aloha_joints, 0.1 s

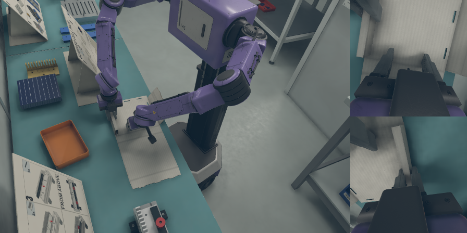R joints 92 6 58 71 -56 -72 7, 528 -8 877, 0 0 -100, 96 -28 0, 16. L joints 98 34 46 95 -34 -42 -68, 463 91 870, -12 -49 -86, -97 25 0, 66. Torso joints 830. Base. Camera 877 742 1820, -46 -47 -75, -78 61 10
[1.716, 0.595, 0.798, 1.654, -0.595, -0.726, -1.181, 0.70, 1.604, 0.107, 1.018, 1.237, -0.983, -1.263, 0.128, 0.17, 0.830, 0.000, 0.000, 0.000]

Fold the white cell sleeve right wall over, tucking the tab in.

[1.699, 0.588, 0.797, 1.640, -0.601, -0.716, -1.188, 0.70, 1.594, 0.101, 1.019, 1.216, -0.978, -1.266, 0.116, 0.17, 0.829, 0.000, 0.000, 0.000]
